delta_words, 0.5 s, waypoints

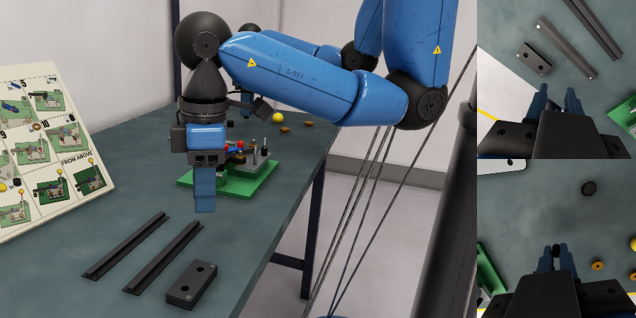R 34 296 1142, 0 100 0, 35 0 94, 15. L -45 264 499, 0 100 0, -17 0 99, 32. Base. Camera 379, 1 37 93, 100 -3 0

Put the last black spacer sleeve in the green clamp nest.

R right 5 up 38 near 200 ccw 7 close 4 L right 0 tipaway 0 B500500500
